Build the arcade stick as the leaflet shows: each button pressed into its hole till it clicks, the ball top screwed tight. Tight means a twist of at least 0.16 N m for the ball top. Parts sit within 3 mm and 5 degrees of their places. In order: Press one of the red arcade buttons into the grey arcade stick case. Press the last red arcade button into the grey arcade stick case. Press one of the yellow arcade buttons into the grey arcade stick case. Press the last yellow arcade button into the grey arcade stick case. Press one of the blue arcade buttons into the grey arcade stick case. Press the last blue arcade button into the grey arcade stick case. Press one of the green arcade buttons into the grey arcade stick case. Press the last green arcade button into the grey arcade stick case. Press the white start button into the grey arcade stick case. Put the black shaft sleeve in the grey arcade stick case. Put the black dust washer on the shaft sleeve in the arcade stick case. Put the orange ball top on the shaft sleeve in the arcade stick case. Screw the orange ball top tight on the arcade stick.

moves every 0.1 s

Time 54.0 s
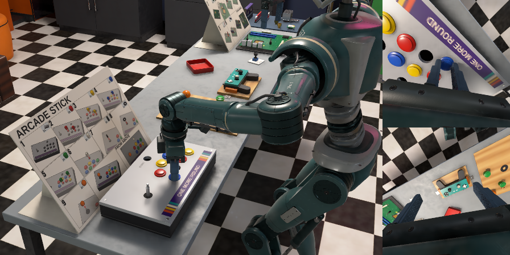C532 R581627634500600500441500419110e654566649 L493683474499600500510500401023e548609426

hold
hold
L500495502
L501483507500501499500
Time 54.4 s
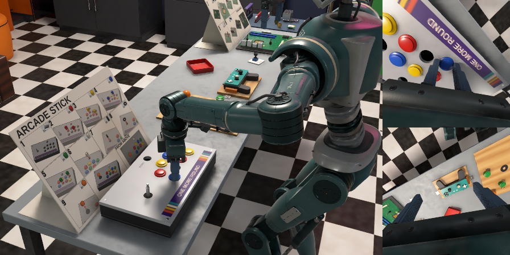C532 R581627634500600500441500419110e654566649 L493682474499600500510500401030e548609426

L503477518500501499509
L504484536500500500500
L504493550
L504498556
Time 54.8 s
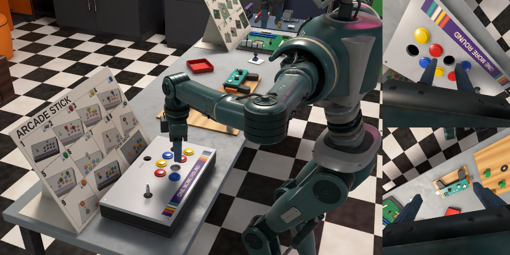C532 R581627634500600500441500419110e654566649 L495675491500600500510500400039e540611429

L504500557
L504501557
L505501558
L505501559
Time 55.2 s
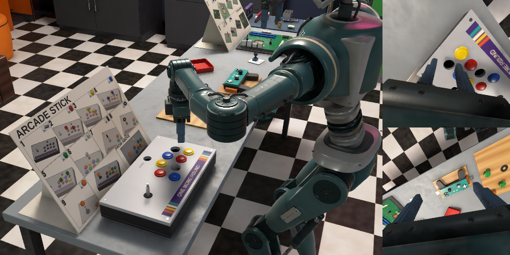C532 R581627634500600500441500419110e654566649 L497676515500600499510499400039e522618442

L504501559e460513545
L505501560e463512550
L505501558
L505501558
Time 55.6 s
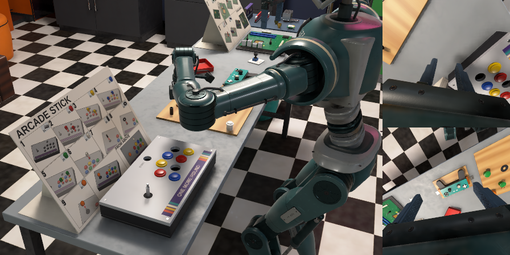C532 R581627634500600500441500419110e654566649 L499676539500600499510499400039e507624462

L504501557
L504501558
L504501557
L504501558
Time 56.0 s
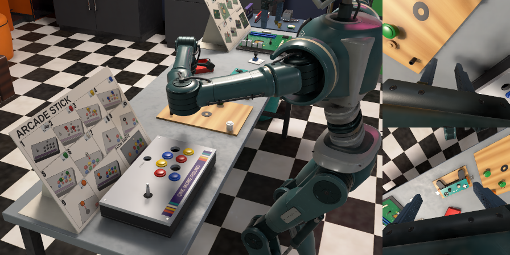C532 R581627634500600500441500419110e654566649 L501677564500600499510499400039e499627486

L504501558
L504500557
L504503555
L503512551
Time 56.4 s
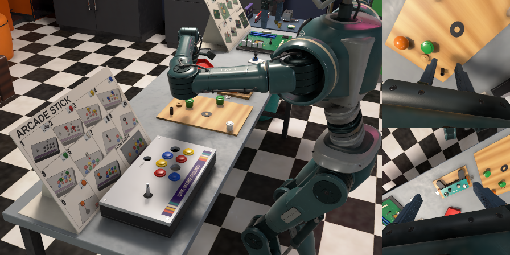C532 R581627634500600500441500419110e654566649 L503678588500600499510499400039e499628510

L502518542
L501518528
L500514515
L500508505
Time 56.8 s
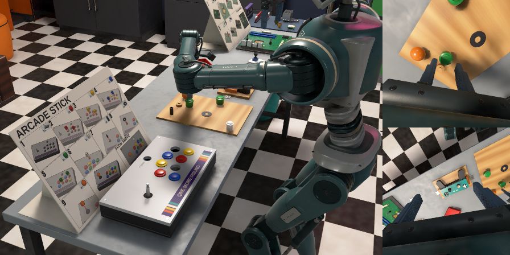C532 R581627634500600500441500419110e654566649 L504684598500600499510499400039e503631523

hold
hold
hold
hold
L500506500
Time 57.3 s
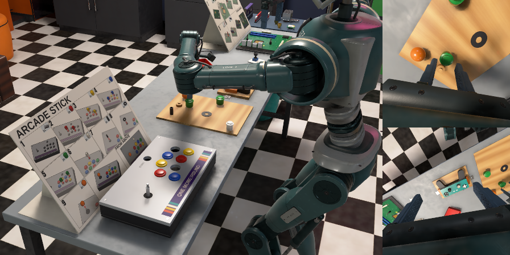C532 R581627634500600500441500419110e654566649 L504684598500600500510500400039e503631523

L501512500
L501514499
L501510500
L500505500
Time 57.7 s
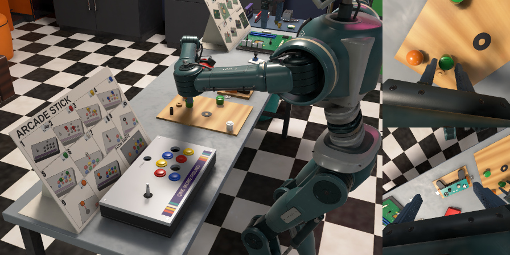C532 R581627634500600500441500419110e654566649 L504689598500600500510500400039e503633523

L500502500
hold
L500500500500500500461
L500500500
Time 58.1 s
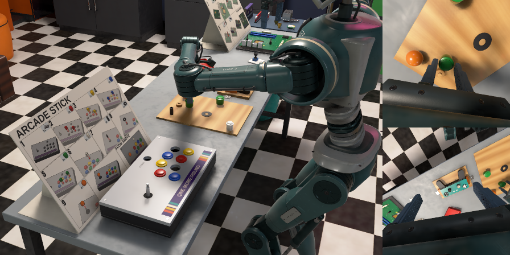C532 R581627634500600500441500419110e654566649 L504689598500600500510500400036e503633523

hold
hold
hold
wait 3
L500486500
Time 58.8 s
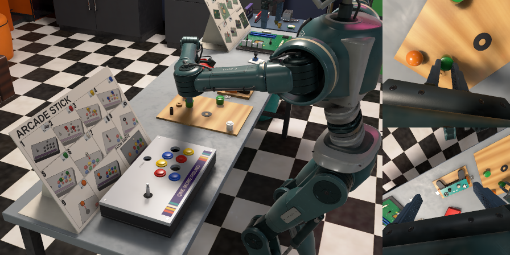C532 R581627634500600500441500419110e654566649 L504689598500600500510500400023e503633523

L500471499
L499459490
L498459476
L496471460
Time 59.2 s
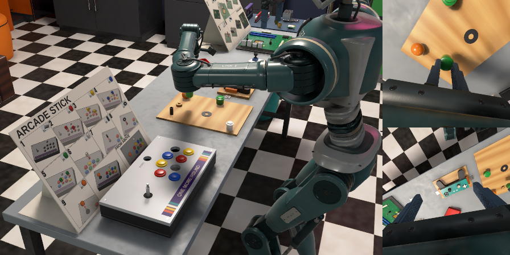C532 R581627634500600500441500419110e654566649 L504675594499600500510500400023e501627519

L494487449
L493498444
L493502443
L493502442
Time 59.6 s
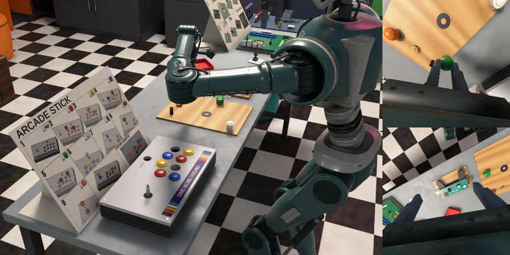C532 R581627634500600500441500419110e654566649 L501672574499600500510500400023e498626497

L493501441
L493501442
L494502443
L494501444
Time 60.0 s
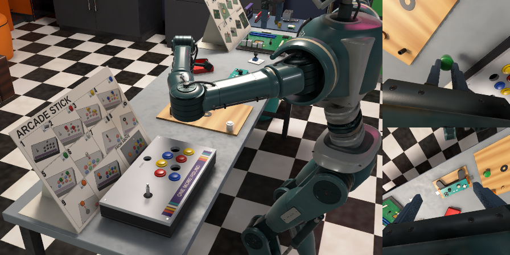C532 R581627634500600500441500419110e654566649 L498672547500600500510500400023e502625473

L494501444
L493500444
L493500445
L494500448
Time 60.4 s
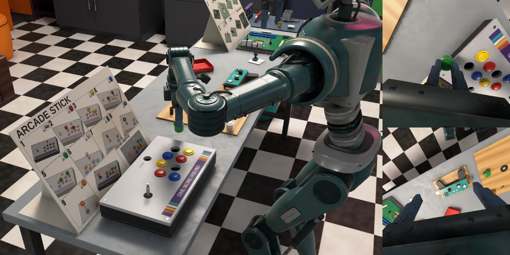C532 R581627634500600500441500419110e654566649 L495672524500600500510500400023e514621451

L495500454
L496504467
L496508480
L498507491
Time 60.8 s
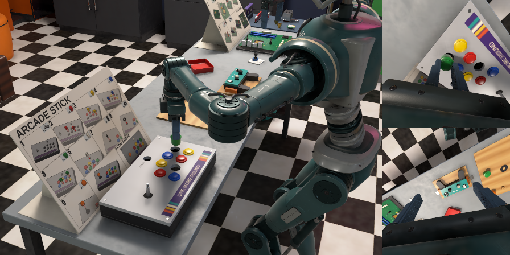C532 R581627634500600500441500419110e654566649 L493673510500600500510500400023e523618441

L499503497
hold
hold
L500505500
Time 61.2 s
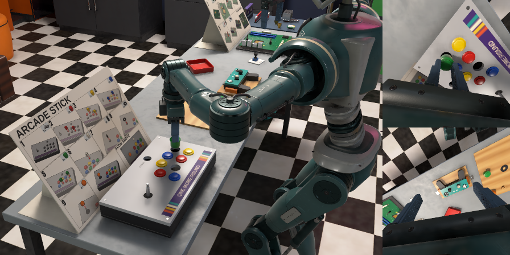C532 R581627634500600500441500419110e654566649 L493675509500600500510500400023e524617440

L500509500
L500510500
L500510500
L500512500
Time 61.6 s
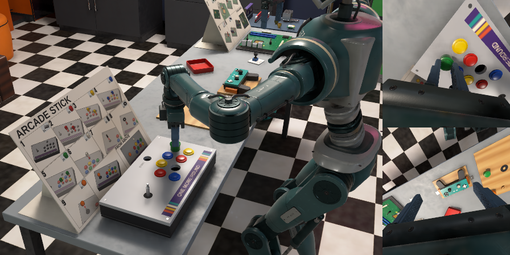C532 R581627634500600500441500419110e654566649 L493679508500600500510500400023e524618441

L500514500
L500515500
L500513499
L500504500
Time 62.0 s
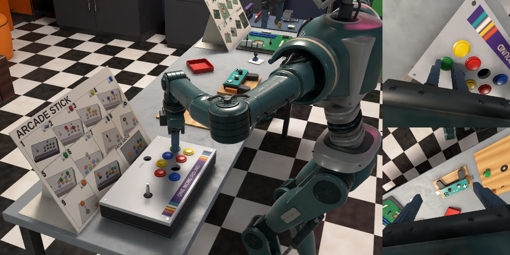C532 R581627634500600500441500419110e654566649 L493683508499600500510500400023e523618441

L501501499
L501500499
hold
hold
L501500499500500499515
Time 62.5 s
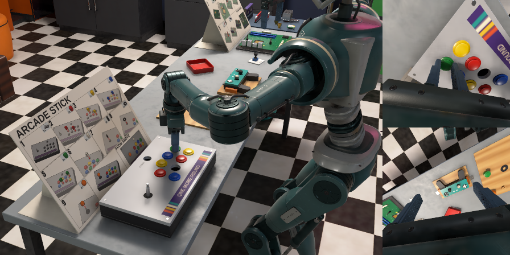C532 R581627634500600500441500419110e654566649 L493683508499600500510500400023e524618441

L501500499500500499507
hold
L500500500
L500494502
L502483506
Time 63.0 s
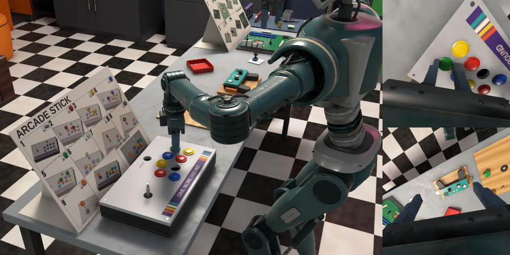C532 R581627634500600500441500419110e654566649 L493682508500600500510500400030e524618441

L507479518500500501509
L514485535e478504521
L519493547
L520499550
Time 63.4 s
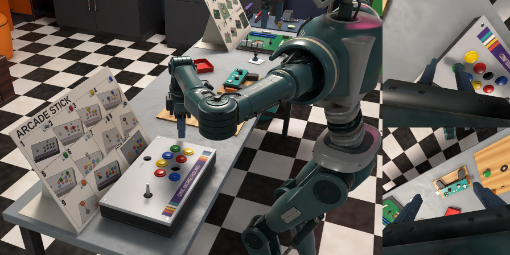C532 R581627634500600500441500419110e654566649 L498676521499600500510500400039e516620448

L521502550
L521502550
L521501550
L522501550
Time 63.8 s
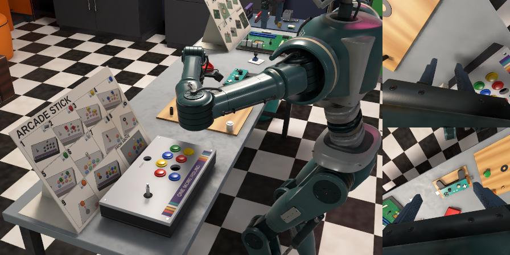C532 R581627634500600500441500419110e654566649 L506676539499600500510500400039e505625467

L522501550
L522501550e486504554
L521501550
L522501550
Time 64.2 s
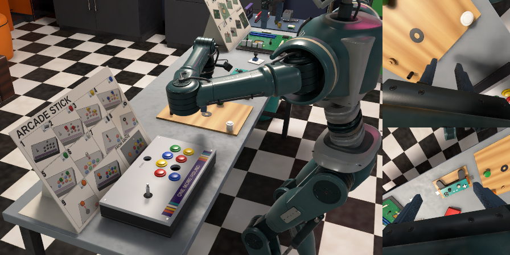C532 R581627634500600500441500419110e654566649 L515677560499600500510500400039e499628490

L523501550
L522501549
L522501549
L522502548
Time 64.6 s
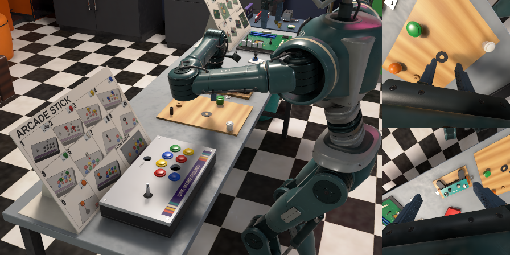C532 R581627634500600500441500419110e654566649 L526677584500600499510499400039e500630514

L521507545
L517514542
L512517533
L507515521
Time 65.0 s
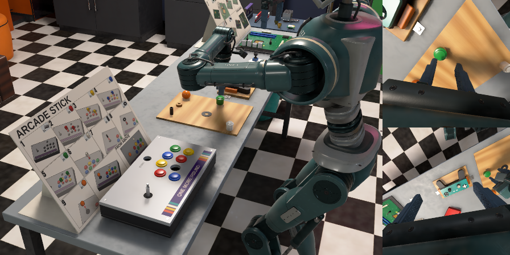C532 R581627634500600500441500419110e654566649 L533682601500600499510499400039e506632531

L503510511
hold
hold
hold
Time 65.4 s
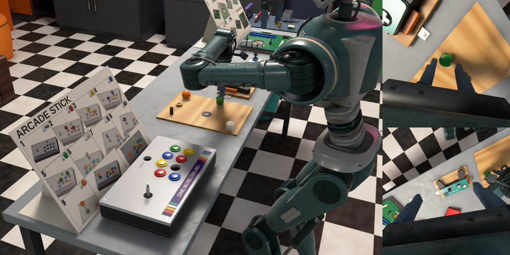C532 R581627634500600500441500419110e654566649 L534685604500600500510500400039e508633534

hold
L499506500
L499512500
L499513500
